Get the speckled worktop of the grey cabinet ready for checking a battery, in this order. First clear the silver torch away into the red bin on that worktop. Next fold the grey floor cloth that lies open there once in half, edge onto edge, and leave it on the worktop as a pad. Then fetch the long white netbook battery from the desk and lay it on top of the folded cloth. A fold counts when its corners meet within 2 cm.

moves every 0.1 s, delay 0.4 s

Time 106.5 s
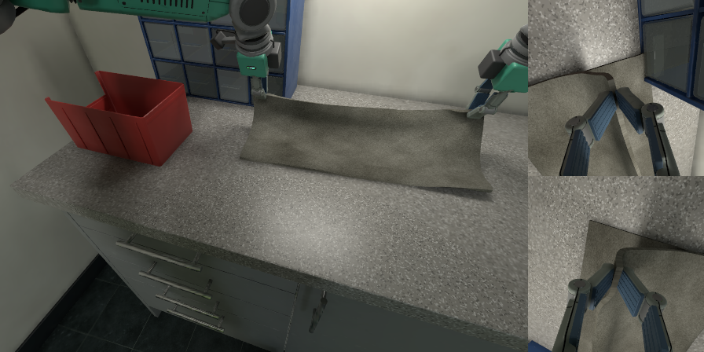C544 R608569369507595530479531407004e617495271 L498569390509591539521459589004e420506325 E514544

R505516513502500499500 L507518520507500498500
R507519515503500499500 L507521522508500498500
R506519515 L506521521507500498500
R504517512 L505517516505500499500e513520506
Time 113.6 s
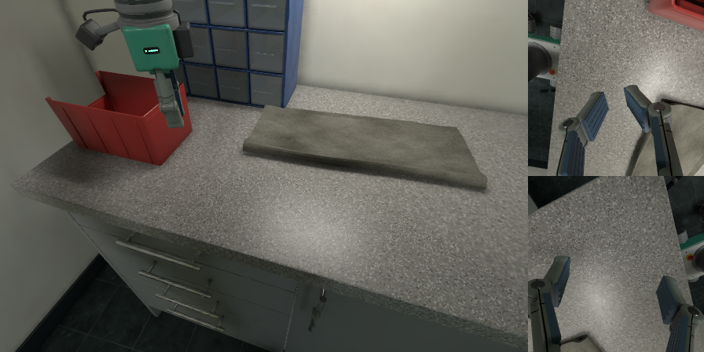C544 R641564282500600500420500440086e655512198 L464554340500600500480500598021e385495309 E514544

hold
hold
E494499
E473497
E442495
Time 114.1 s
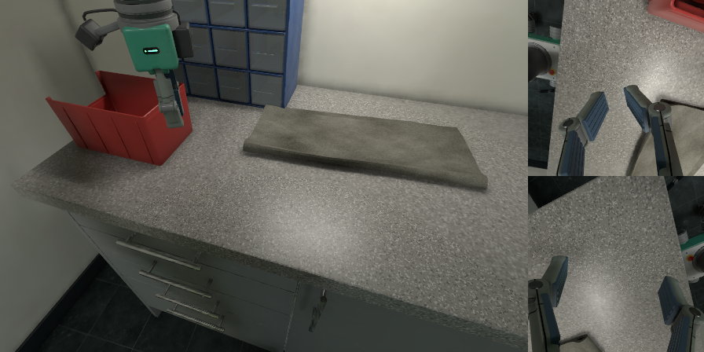C544 R641564282500600500420500440089e655511198 L464554340500600500480500598021e385495309 E514544

E411492
E392491
E392491
L499499498 E412493
E446495
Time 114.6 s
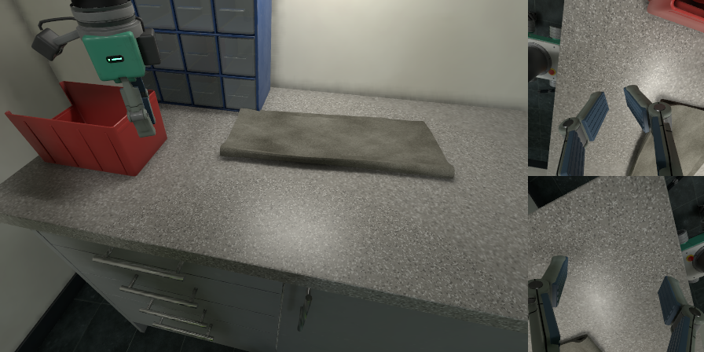C543 R628564308500600500433500426089e659512228 L444554330500600500461500592021e372495284 E503543

hold
hold
hold
hold
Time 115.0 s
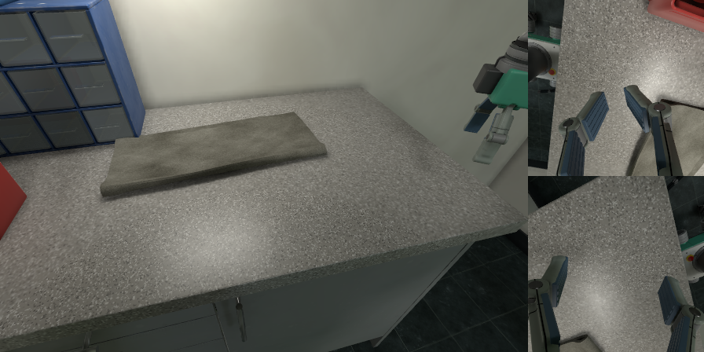C541 R587565351500600500467500406089e646512290 L408555300500600500428500570021e360496229 E480541

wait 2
B499500500
B494500497
B484500492
B472499487
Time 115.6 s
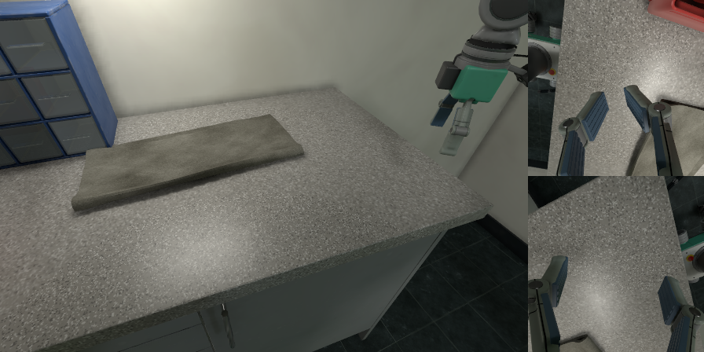C541 R583565354500600500470500405089e644513295 L406555297500600500426500568021e360496225 E478541

B461499483
B452499479
B445499475
B439499472
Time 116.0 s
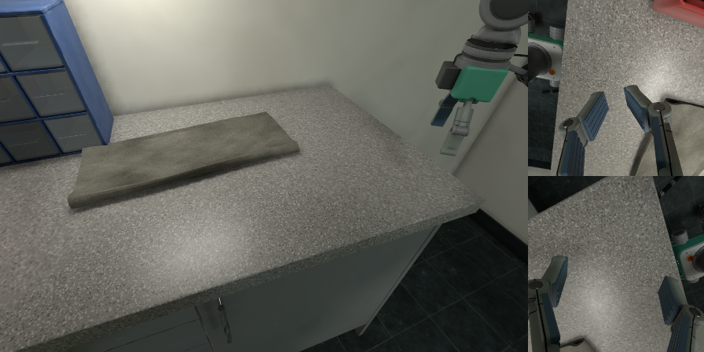C541 R583565354500600500470500405089e645513294 L406555296500600500426500568021e361496224 E478541

B435499471
B433499470
B434499469
B436500470
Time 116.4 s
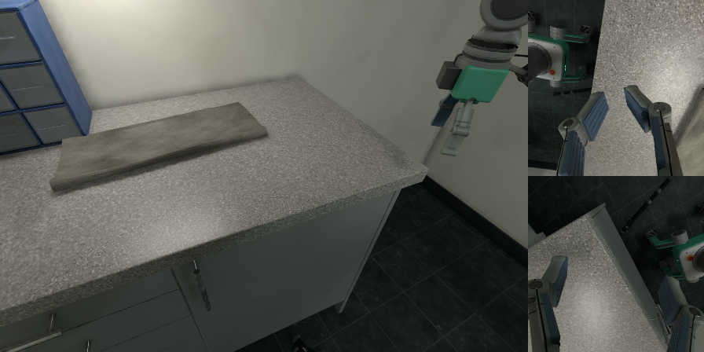C541 R583565354500600500470500405089e644513294 L406555296500600500426500568021e360496224 E478541

B439499472
B445499475
B453499479
B463499483
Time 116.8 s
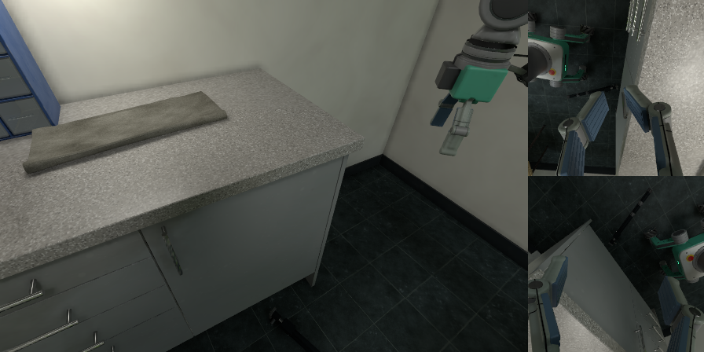C541 R583565354500600500470500405089e643512295 L406555296500600500426500568021e359496224 E478541

B473499487
B484500492
B493499496
B496495493
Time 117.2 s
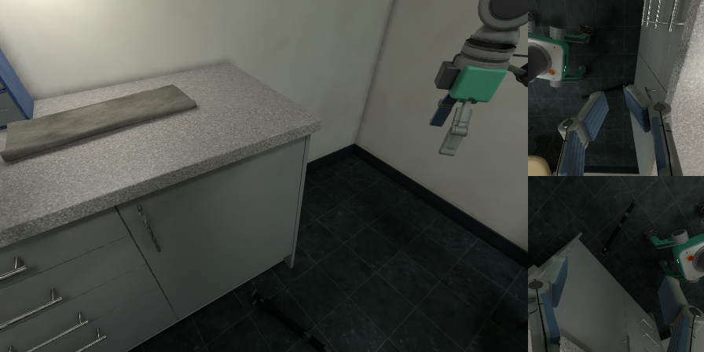C541 R583565354500600500470500405089e643512295 L406555297500600500426500567021e359496225 E478541

B492489483
B487482472
B481474462
R507501499 B475468452
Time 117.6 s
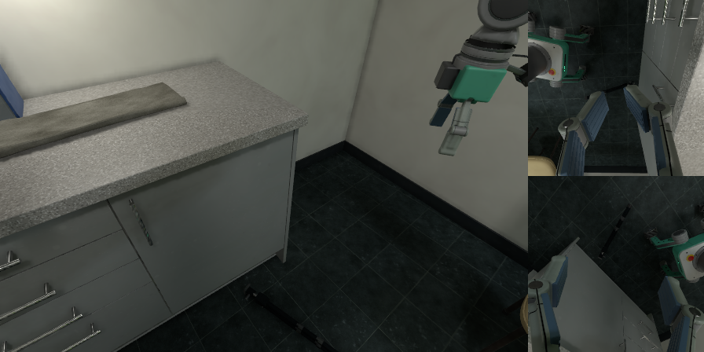C541 R583565354500600500470500405089e645512295 L406555297500600500426500567021e361496225 E478541

B470464443
B466460436
B463456430
B460454425
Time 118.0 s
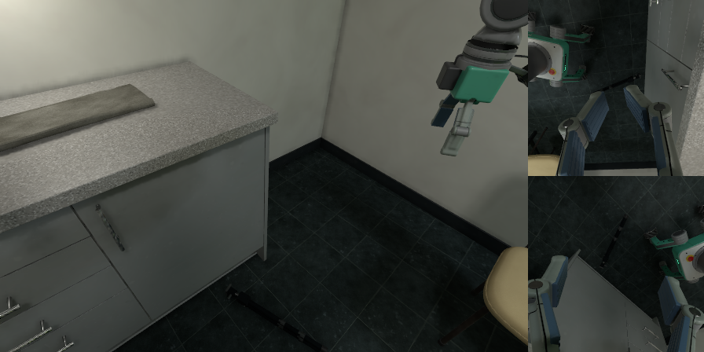C541 R584565354500600500470500405089e647514295 L407555297501600500426500568021e363496226 E478541

B458453422
B458452421
B458451421
B459452422
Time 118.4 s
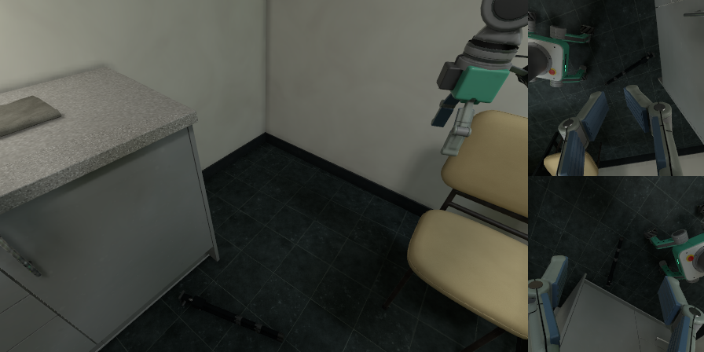C541 R584565354500600500470500405089e645513294 L407555296500600500426500568021e361496225 E478541

B461454426
B463457431
B467461437
B471466445
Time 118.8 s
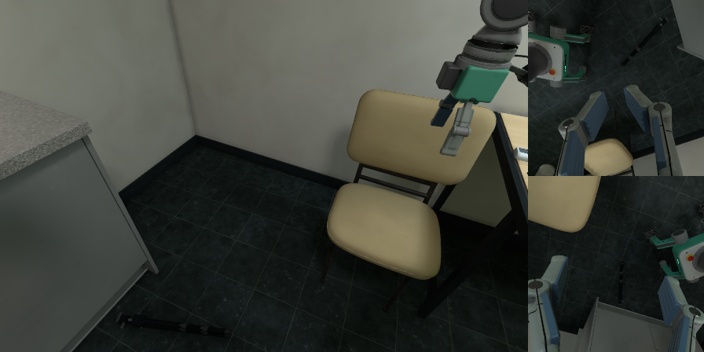C541 R583565354499600500470500405089e644513294 L406555296500600500426500568021e360496224 E478541

B476471454
B481477463
B487484474
L497500499 B493490485
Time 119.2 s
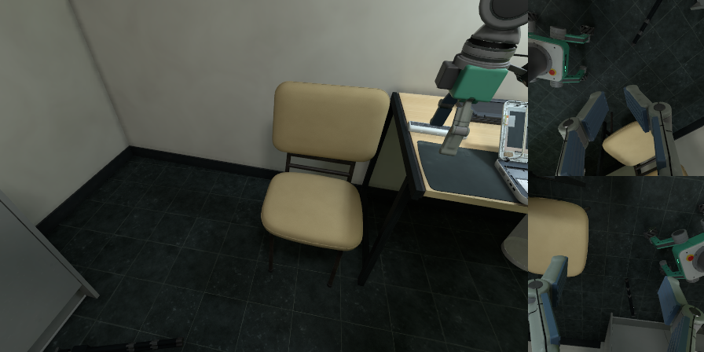C541 R582565354499600500470500405089e642512294 L405554296500600500426500567021e358496224 E478541

hold
hold
hold
hold
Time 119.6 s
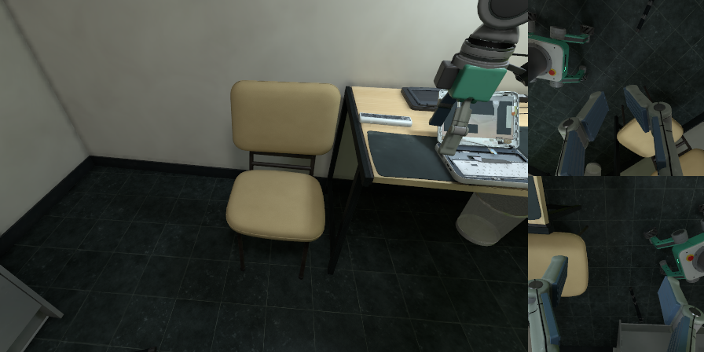C541 R582565353499600500470500405089e641512295 L405555296500600500426500567021e357497223 E478541

hold
hold
hold
hold
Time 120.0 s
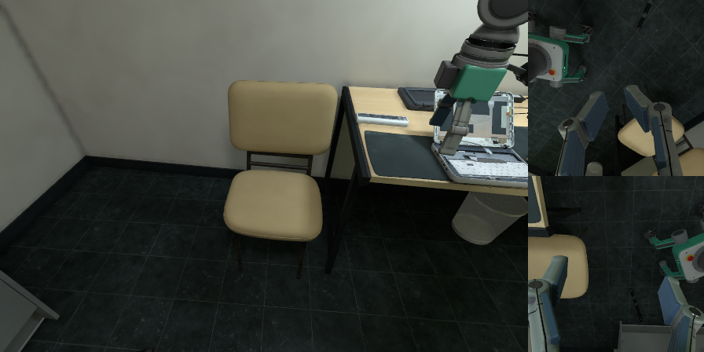C541 R583565354500600500470500405089e644512295 L405555296501600500426500567021e360496224 E478541

hold
hold
B501499501
B506493504
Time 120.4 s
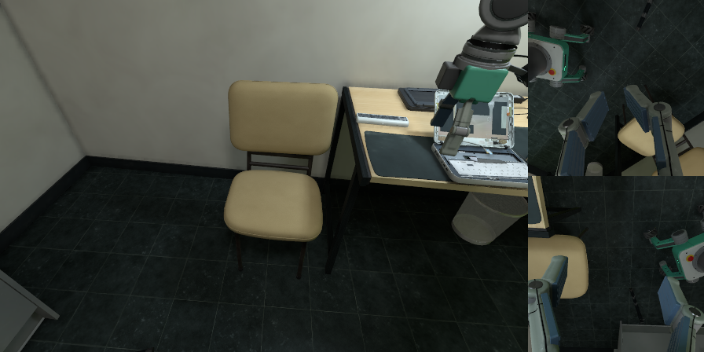C541 R583565354500600500470500405089e644513295 L406555297500600500426500568021e360496225 E478541

B513485510
B520476516
B527467521
B534461525
B539456528
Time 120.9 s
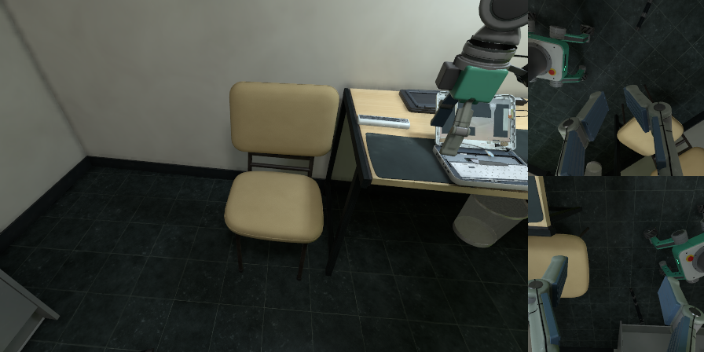C541 R583564354500600501470501405089e646513296 L406555297501600501426500568021e362496226 E478541

B542453531
B543452532
B543452532
B542453532
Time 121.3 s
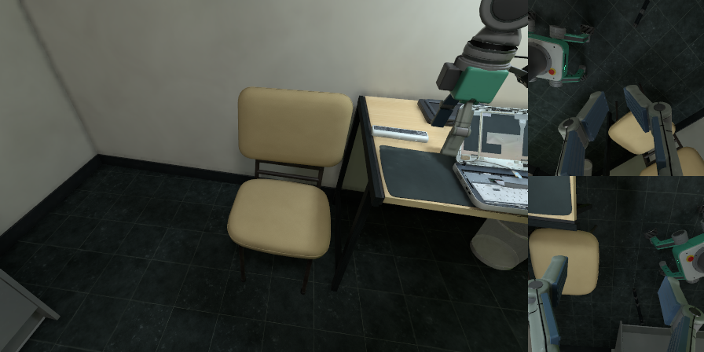C541 R584565355500600500470500405089e645514295 L407555297500600500426500568021e362496226 E478541

L499499498 B540456530
B535461526
B529467522
B523474517
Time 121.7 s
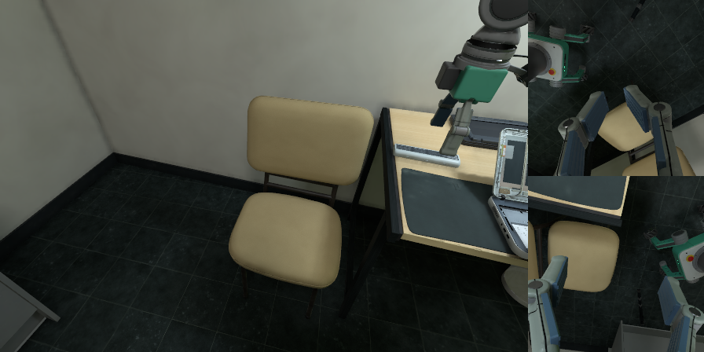C541 R583565354500600500470500405089e644513295 L406555297500600500426500567021e360496225 E478541

B515483512
B507492506
hold
hold
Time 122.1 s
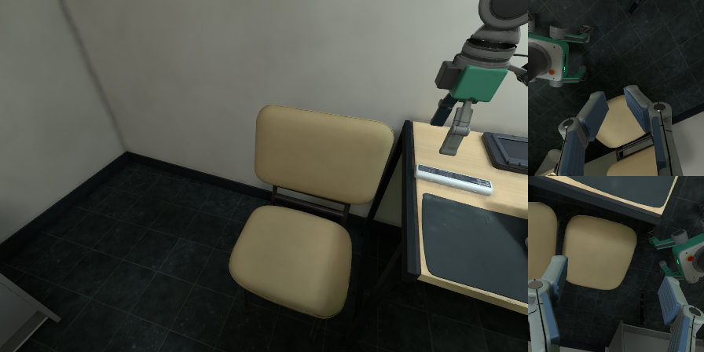C541 R582565353500600500470500405089e642512294 L405555296500600500426500567021e358496223 E478541

hold
hold
hold
hold
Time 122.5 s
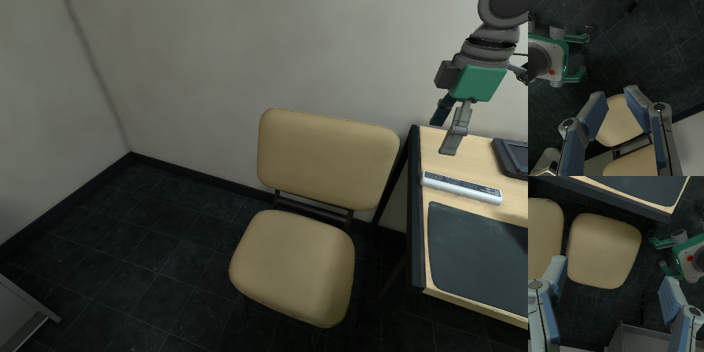C541 R582565353500600500470500405089e643512294 L405555296500600500426500567021e358497223 E478541

hold
hold
hold
R504500501
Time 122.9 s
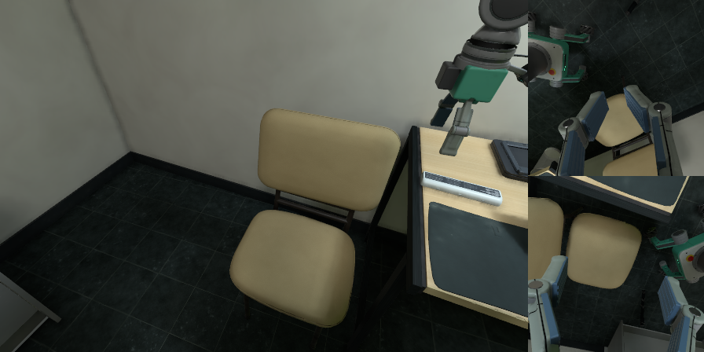C541 R583565354500600500470500405089e644513295 L406555297500600500426500568021e360496225 E478541

R510504505e503513502
R519509510500501500500e506526503
R527513515500502500500e507532502
R534516520500502500500e506531501
R538518522500502499500e504527501
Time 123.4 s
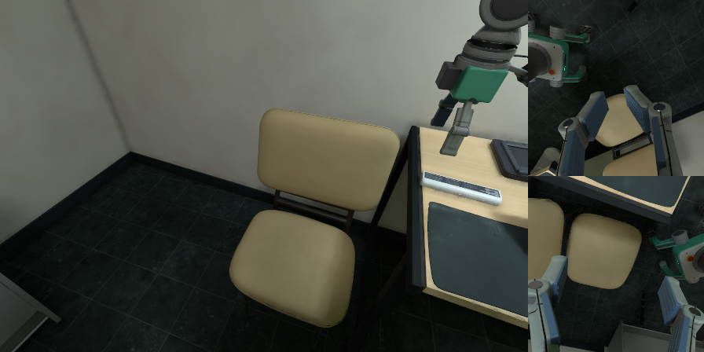C541 R585566355500600500470500405089e645515295 L406555297500600500426500568021e360496225 E478541

R540519523501502499500e502519501
R541520523501502499500e501511501
R541519523501503499500
R540519523
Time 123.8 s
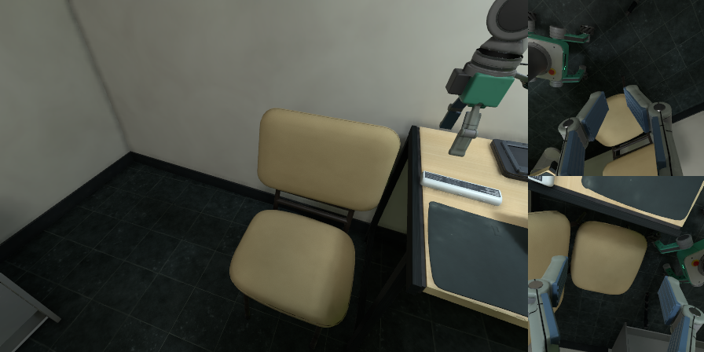C541 R597572363499600500468499405089e648530295 L406555297500600500426500568021e360496225 E478541

R540520523501502499500
R539521522501502499500
R539523518501502499500
R538526515501502499500
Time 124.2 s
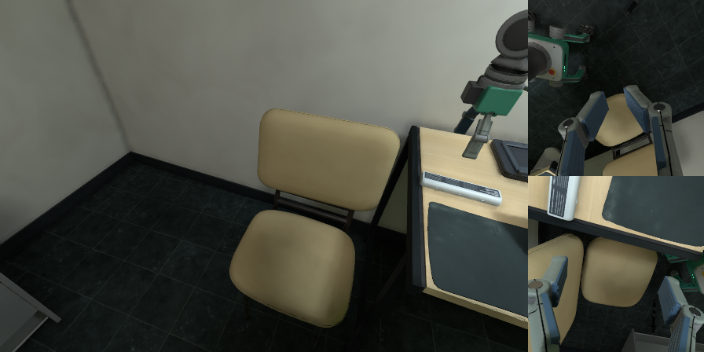C541 R615582373499600499464499407089e648533295 L406555297500600500426500568021e360496225 E478541

R538529512501502499500
R537530510501502500500
R533528508502502500500
R527523506502502499500
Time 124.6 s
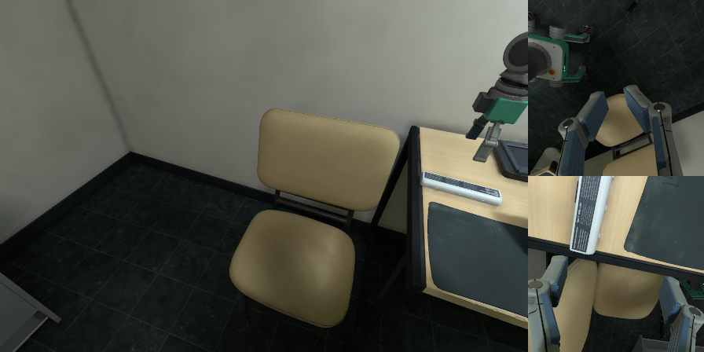C541 R632593382500600499462499408089e645530299 L406555297500600500426500568021e360496224 E478541

R519516504
R511509503501501499500
R505502501
R501498499
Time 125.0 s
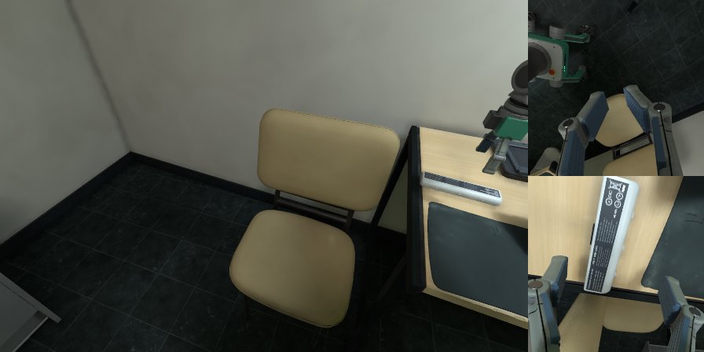C541 R647606386499600499459499409089e641530305 L406555296500600500426500568021e360496224 E478541

hold
hold
hold
hold
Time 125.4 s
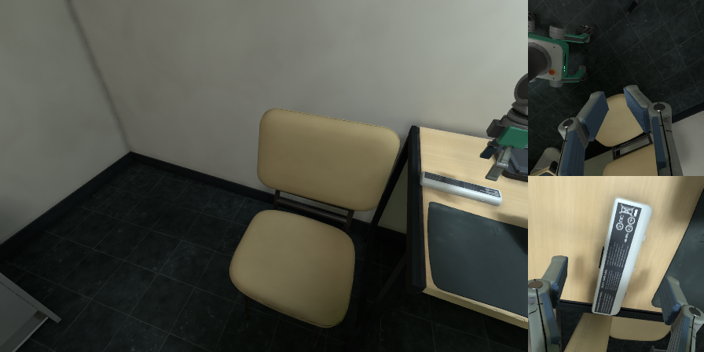C541 R652611388500600500457500409089e639530307 L406555296500600500426500568021e360496224 E478541

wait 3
R496502498500500500497
R492508499
R488516500
R485523501
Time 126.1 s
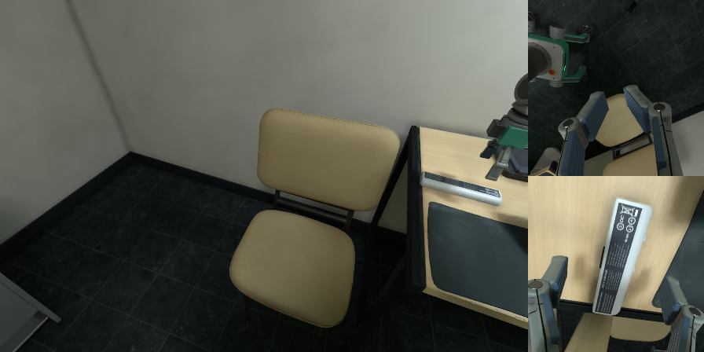C541 R652611388500600500457500409089e639530307 L406555296500600500426500568021e360496224 E478541

R486527501
R488527501
R493524500
R497518499501501500460
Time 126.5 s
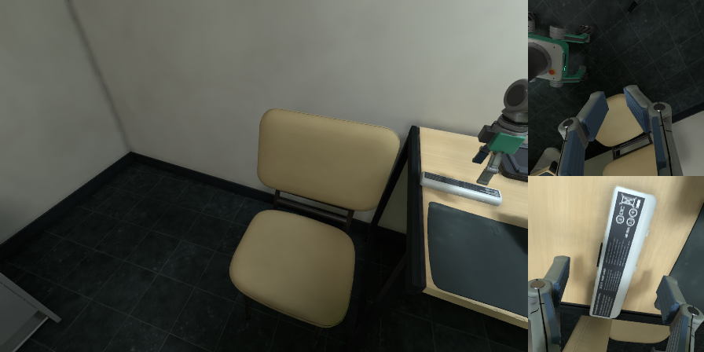C541 R647618388500600500458500409086e637531310 L406555296500600500426500568021e360496224 E478541

R499511498500501500460
R499506498500500500460
R499502498501500500460
R500502498501500500490
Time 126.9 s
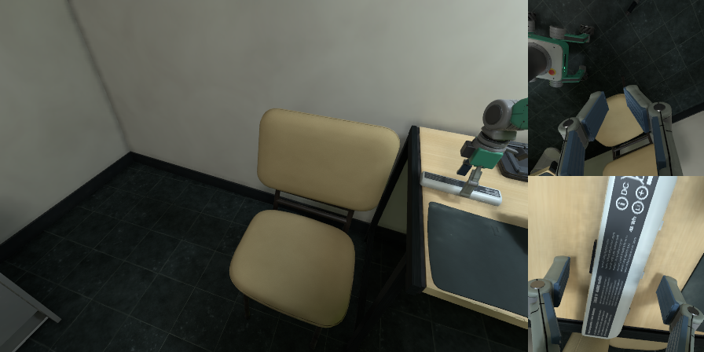C541 R644630389500600500457500410073e633535314 L406555296500600500426500568021e360496224 E478541

R500502498500500500490
R500502498500500500490
hold
hold
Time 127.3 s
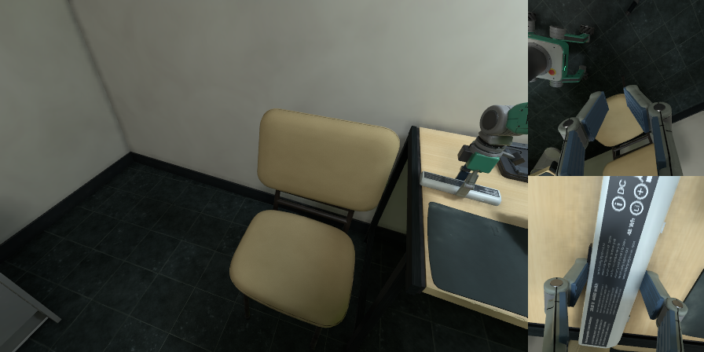C541 R645631390500600500457500410053e633535316 L406555297500600500426500568021e360496225 E478541

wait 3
R500496498500499500500
R500489498500498500500
R499474499500496500500
R499461498500495500500
R498450498500494500500e510488487
R498446497500493500500
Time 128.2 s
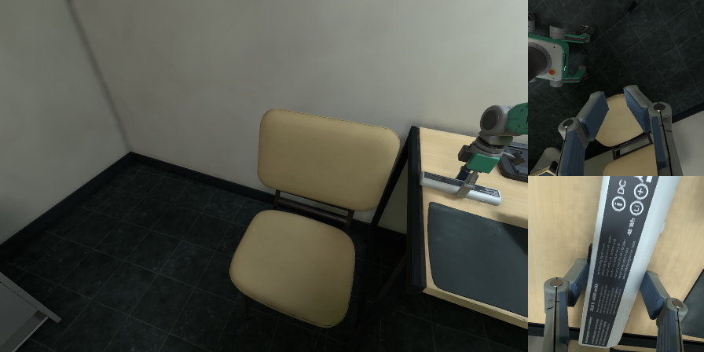C541 R645630389500600500457500410053e633535314 L406555297500600500426500568021e360496225 E478541

R498446498500493500500
R496448497500493500500
R488454495499493500500
R479461492500493500500
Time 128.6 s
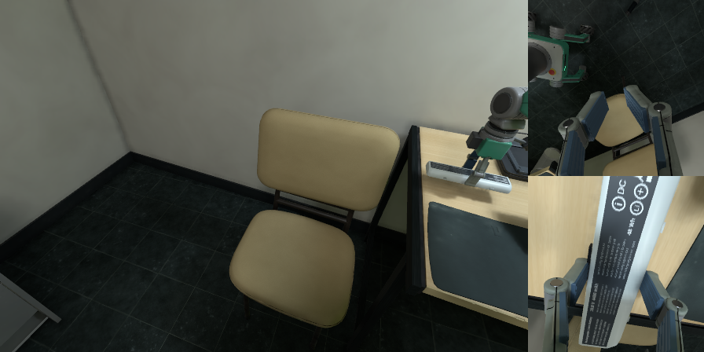C541 R644614389500600500465500406053e638529308 L406555296500600500426500568021e359496224 E478541

R469469489500492500500e505497494
R461477487500492500500e504499495
R454482486500493500500e501497499
R452484485499493500500e499496500
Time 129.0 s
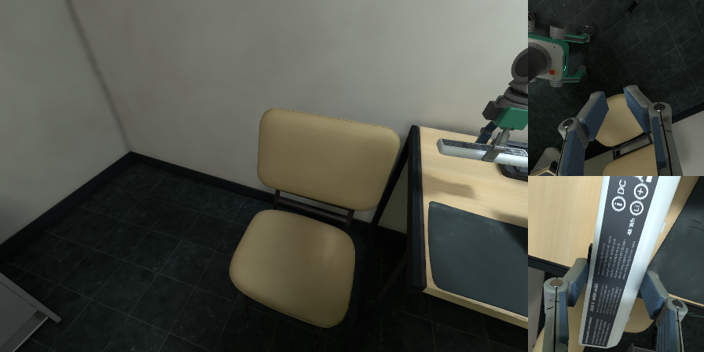C541 R641594388500600500475500403053e641525303 L406555296500600500426500567021e359496224 E478541

R451484484499493501500e497494503
R451484485500493501500e495489504
R451484485500492501500e492485507
R451485485500492501500e490484509
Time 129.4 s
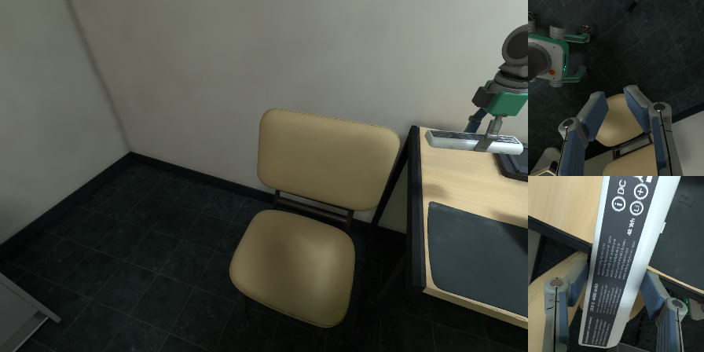C541 R624586383501600501486501401053e643525300 L406555296500600500426500568021e359496224 E478541

R451485485500493501500e488482510
R451484485500493500500e485480512
R451484485499493500500
R450485485499493501500
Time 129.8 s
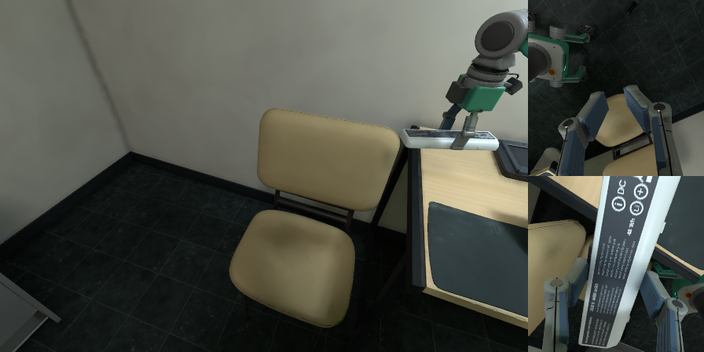C541 R603581377501600500497500400053e641520302 L406555296500600500426500568021e360496224 E478541

R450485485500492501500
R452485485500492501500
R456486487500494501500e478483514
R463488489500495501500
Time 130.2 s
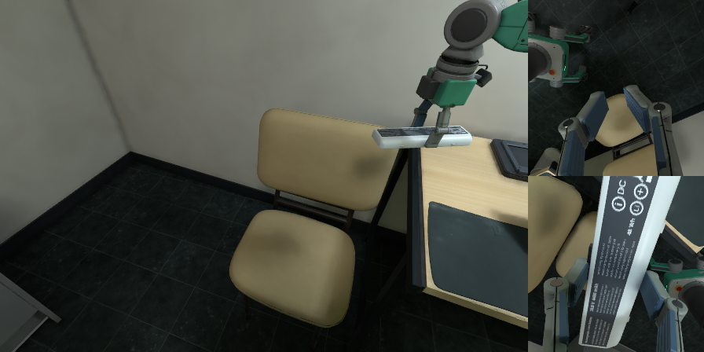C541 R582575371501600500508500400053e635511306 L406555296500600500426500568021e360496224 E478541

R473491491500496501500
R483493494500497501500
R491495497
R497497498
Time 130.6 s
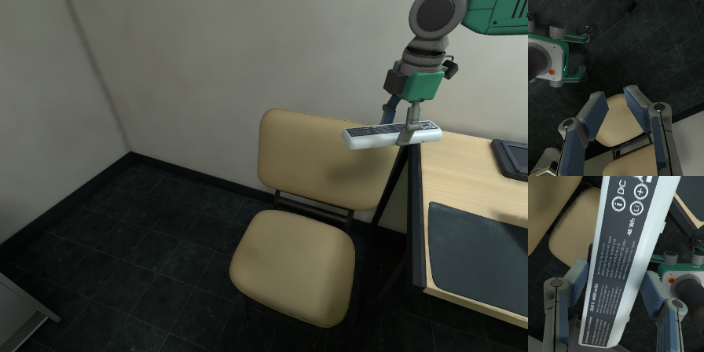C541 R563570366501600500518500402053e626503311 L406555296500600500426500568021e360496224 E478541

hold
hold
hold
hold
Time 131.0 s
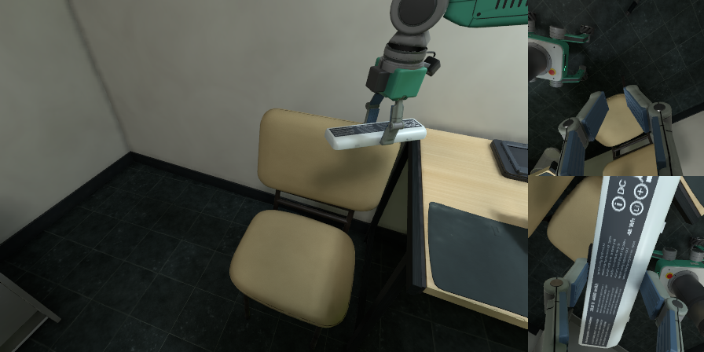C541 R557568364500600500522500402053e624501312 L406555296500600500426500568021e360496225 E478541

B501501501
B502507505
B505516511
B507526517
B510534522
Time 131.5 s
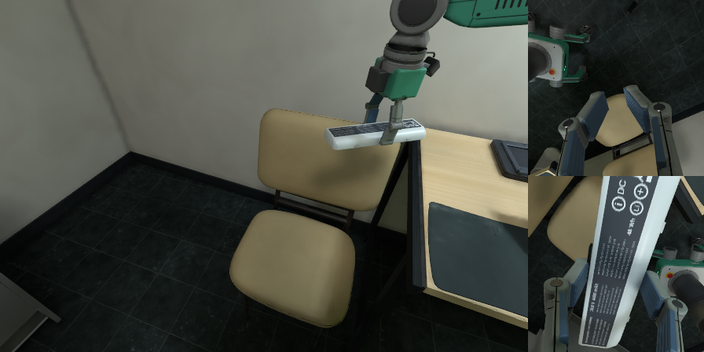C541 R557569364500600500521500402053e624501312 L406555296500600500426500568021e360496225 E478541

B512541527
R495495497500500499500 B514547532
L499499498 B515553536
B516558539
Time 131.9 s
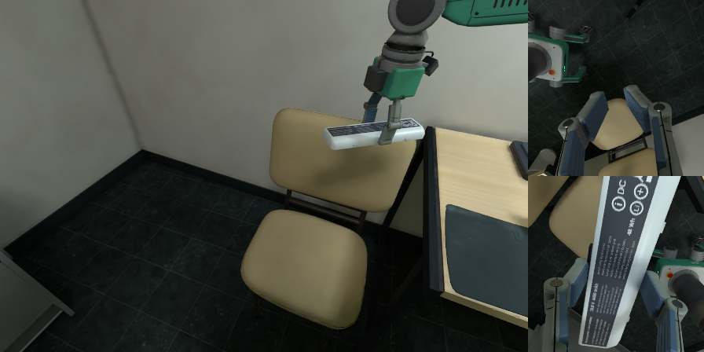C541 R555569364499600500522500402053e620500312 L404555296500600500426500567021e357497222 E478541

B517562542
B517565544
B518567546
B518568546
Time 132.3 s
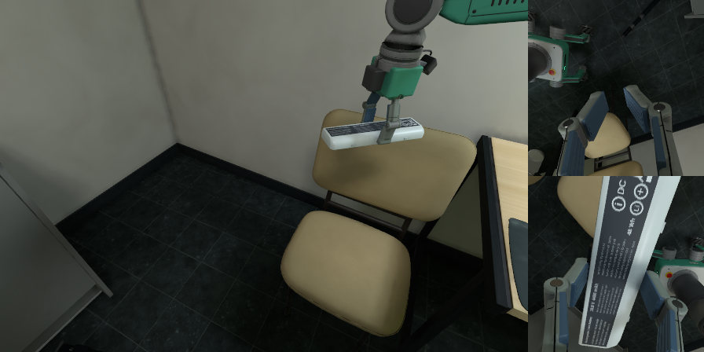C541 R556568363500600500522500402053e621500312 L405555296500600500426500567021e358497223 E478541

B518567546
B518566545
B518563543
B516560540
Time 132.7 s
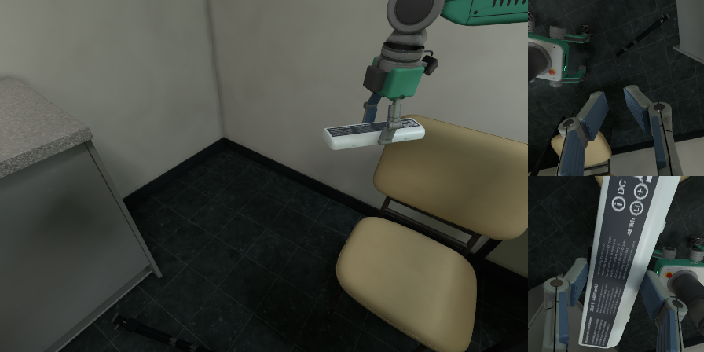C541 R556568364500600500521500402053e622501312 L406555296500600500426500567021e359496223 E478541

B515555537
B514549534
B512542529
B510535524
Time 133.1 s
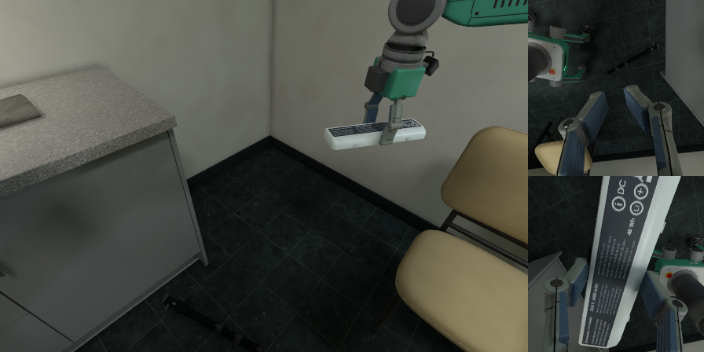C541 R557568364501600500521500402053e624501312 L407555296500600500426500568021e361496224 E478541

B508527519
B506519513
B503511507
B502504503
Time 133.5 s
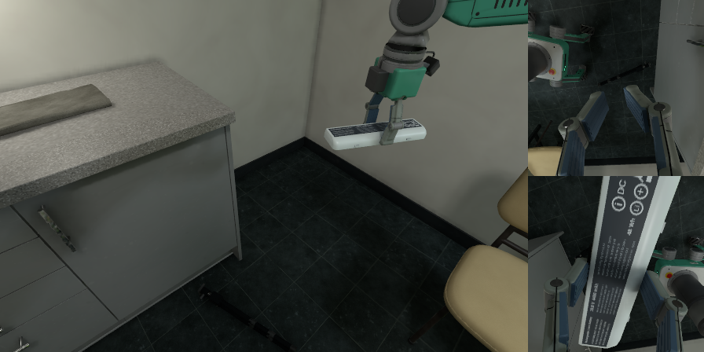C541 R558568364501600500521500402053e626501313 L407555296501600500426500568021e362496225 E478541

B507503504
B515507508
B524513512
B532517516
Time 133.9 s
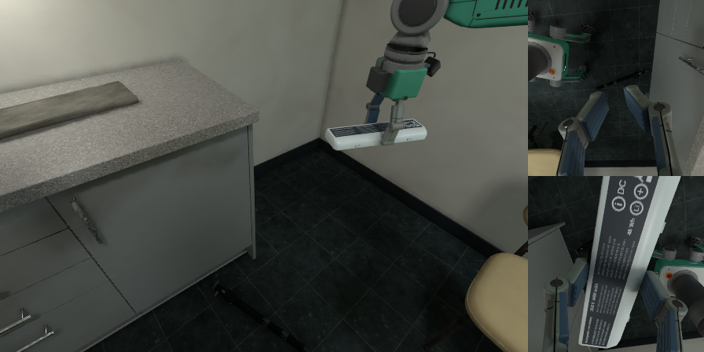C541 R558568364501600500521500402053e626502313 L408555297501600500426500568021e363496226 E478541

B539521519
B545524523
B551527526
B555528529
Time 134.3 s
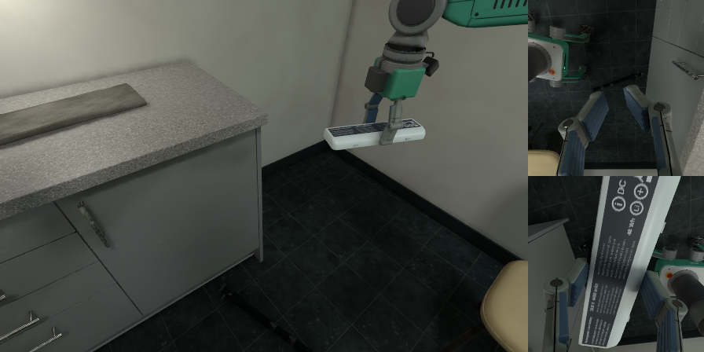C541 R556569364499600500521500402053e621501312 L406555296500600500426500567021e358496224 E478541

B558530530
B560531531
B561532532
B561532532
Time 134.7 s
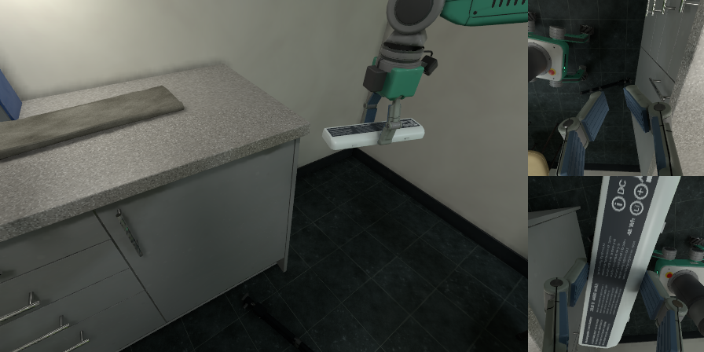C541 R556568364500600500522500402053e622501313 L406555296500600500426500567021e359496224 E478541

B559532531
B556531530
B552528528
B548525525
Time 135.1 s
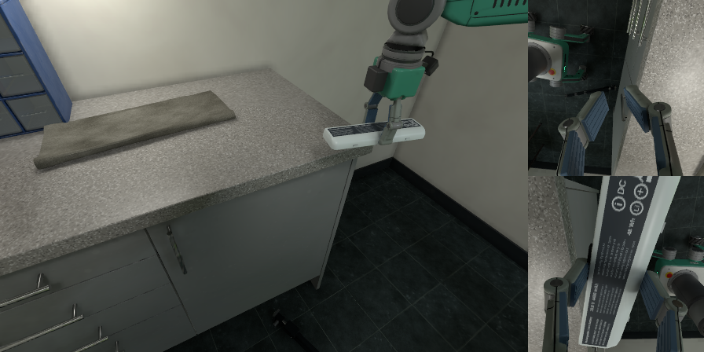C541 R557569364500600500521500402053e623501312 L406555296500600500426500568021e359496224 E478541

B542521522
B535518518
B527514514
B519510510
